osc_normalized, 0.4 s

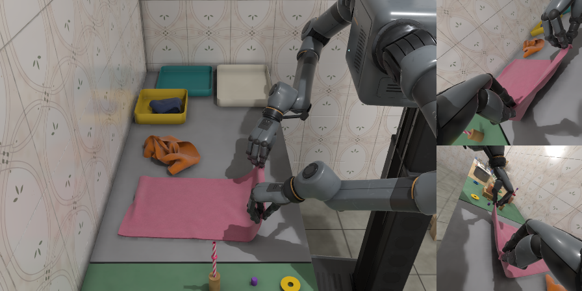R 357 33 920, 11 20 -97, 45 86 22, 0, tips 17 38 124, 24 51 125, 6 52 126, -13 47 121. L 351 257 921, 16 -5 -99, -94 28 -17, 0, tips 15 -36 124, 24 -50 125, 6 -51 126, -13 -48 121. Base. Camera 380 1099 1734, 8 -81 -58, -99 -10 0

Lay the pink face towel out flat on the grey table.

[-0.182, -0.006, -0.279, -0.008, 0.007, 0.033, 0.99, 0.000, 0.000, 0.000, 0.000, 0.000, 0.000, 0.000, 0.000, 0.000, 0.000, 0.000, 0.000, -0.196, -0.010, -0.278, 0.015, 0.035, -0.018, 1.00, 0.000, 0.000, 0.000, 0.000, 0.000, 0.000, 0.000, 0.000, 0.000, 0.000, 0.000, 0.000, 0.000, 0.000, 0.000]
